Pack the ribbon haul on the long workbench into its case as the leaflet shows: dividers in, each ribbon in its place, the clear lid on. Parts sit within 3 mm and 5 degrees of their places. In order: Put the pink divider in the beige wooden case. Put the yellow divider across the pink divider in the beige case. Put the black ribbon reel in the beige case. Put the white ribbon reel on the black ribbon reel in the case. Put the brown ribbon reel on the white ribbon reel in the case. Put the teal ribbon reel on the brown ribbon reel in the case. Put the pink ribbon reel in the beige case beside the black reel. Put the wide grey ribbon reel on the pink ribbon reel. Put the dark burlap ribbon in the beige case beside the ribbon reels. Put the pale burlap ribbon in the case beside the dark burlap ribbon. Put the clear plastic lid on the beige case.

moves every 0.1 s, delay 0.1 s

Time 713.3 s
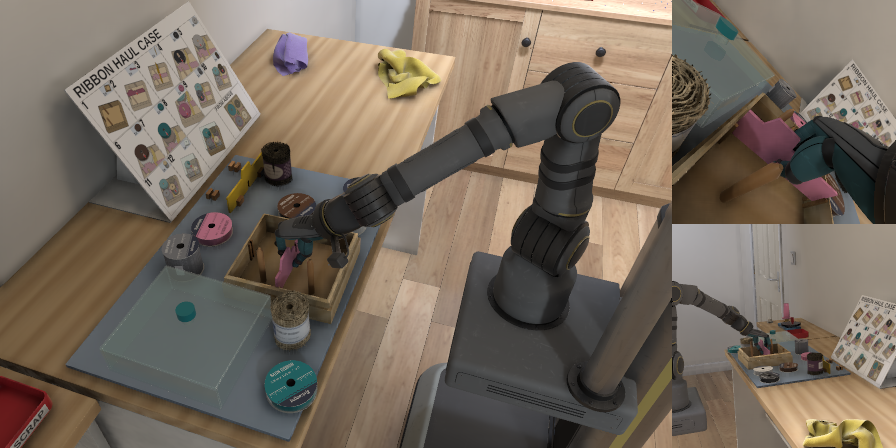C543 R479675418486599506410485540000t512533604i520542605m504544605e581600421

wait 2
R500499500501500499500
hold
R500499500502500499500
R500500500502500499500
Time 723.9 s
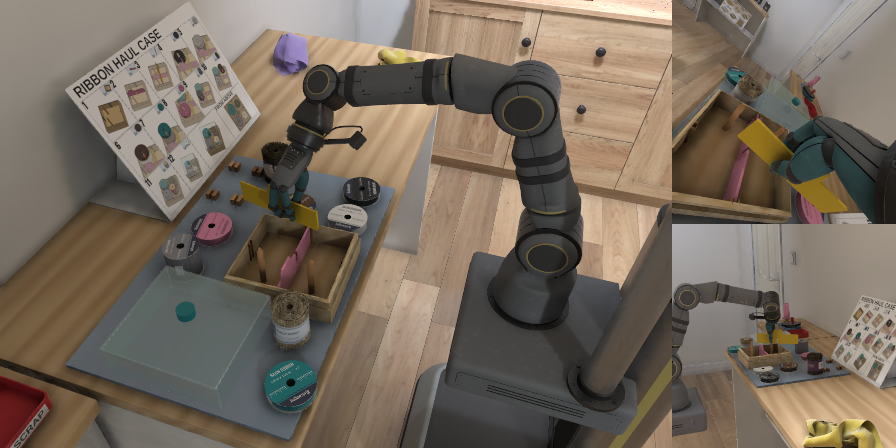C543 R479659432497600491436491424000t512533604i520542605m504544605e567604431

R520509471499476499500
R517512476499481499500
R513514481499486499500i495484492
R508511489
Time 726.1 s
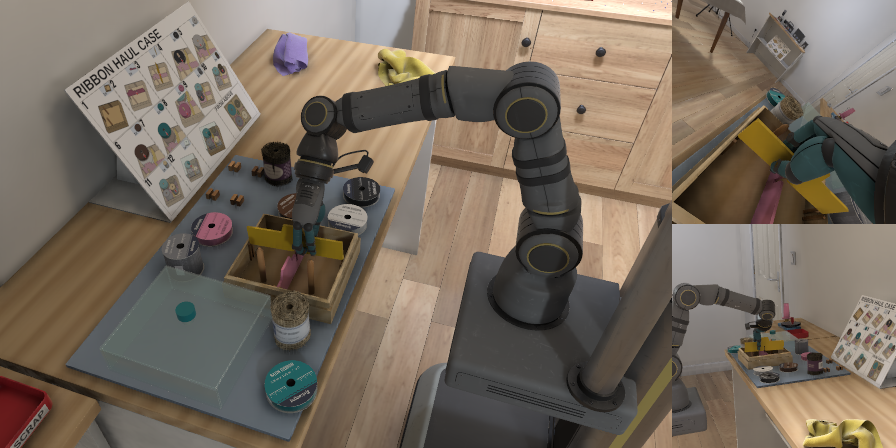C543 R487668420499600491465491407000t511533604i520543605m504544605e567604430

R501503500501500504500
R501503499
R501502500
R501502502
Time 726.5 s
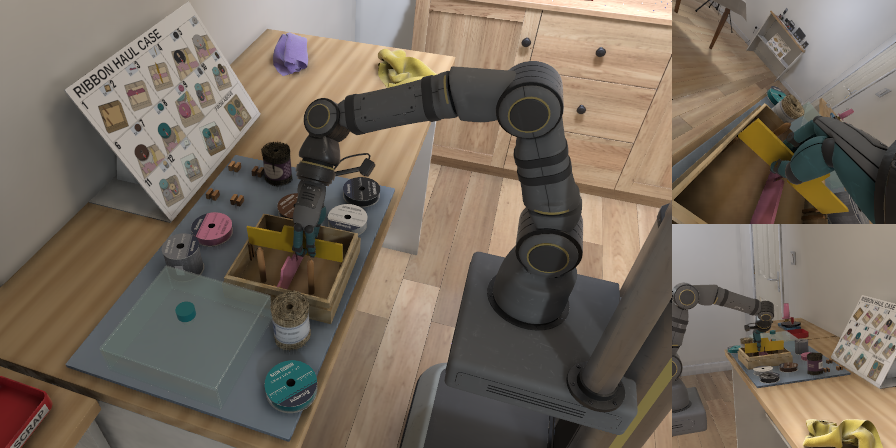C543 R487669420495600492465491407000t511533604i520543605m504544605e568604429

R500501501i495483491
R500502500
R500502500
R501502501
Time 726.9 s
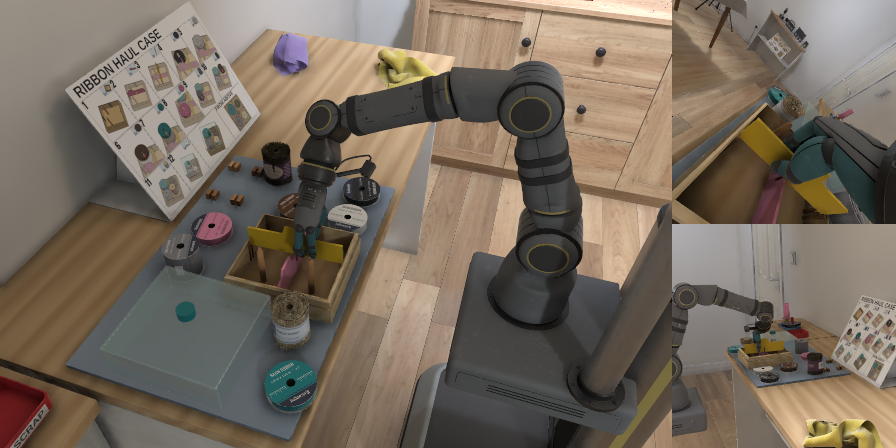C543 R487670420495600492465491407000t512533604i520542605m504544605e568604429

R501502501
R501503501
R501505501
R501506500t506530484i494482490
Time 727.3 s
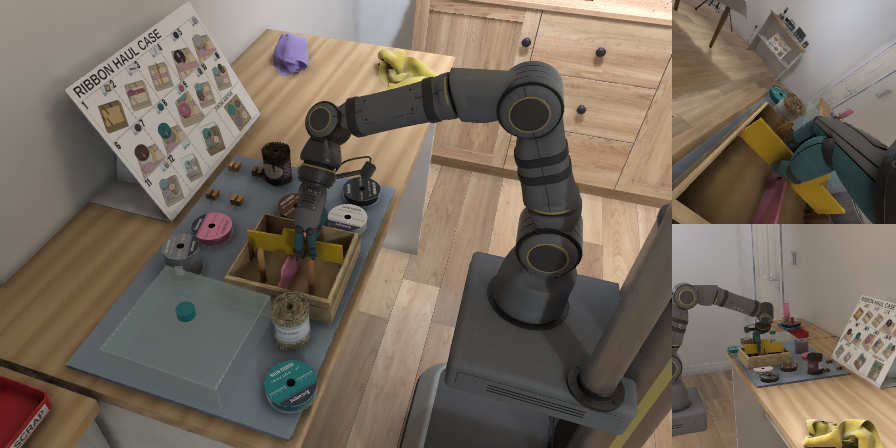C543 R487671420495600492465491407000t512533604i521542605m504544605e568604429

R500507500
R500507500
R500507501
R500507501
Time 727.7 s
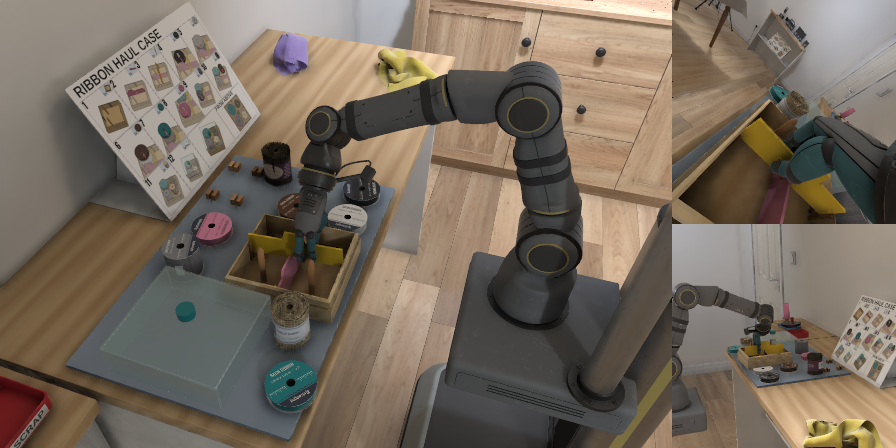C543 R487673420495600492465491407000t512533604i520542605m504544605e567604429

R500507501
R500507501
R500507501
R500507501
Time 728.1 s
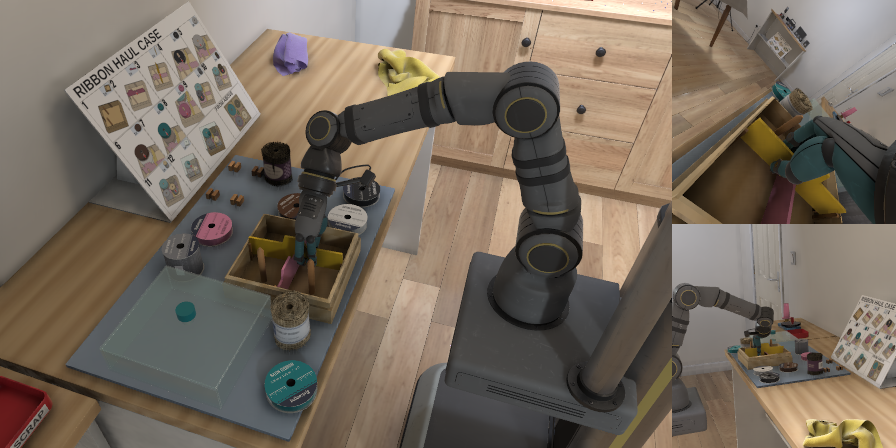C543 R487675420495600492465491407000t512533604i520542605m504544605e566604430

R500508501
R500508500
R500507500
R500507500
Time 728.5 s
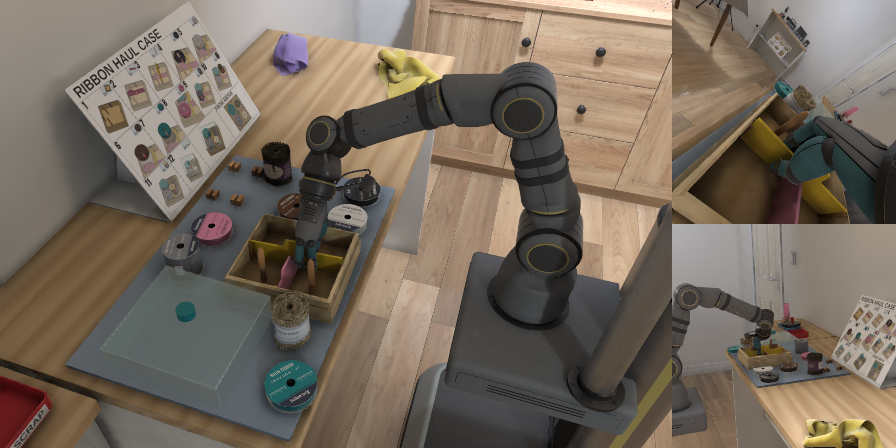C543 R487678420495600492465491407000t512533604i520542605m504544605e566604430

hold
hold
hold
R500500501
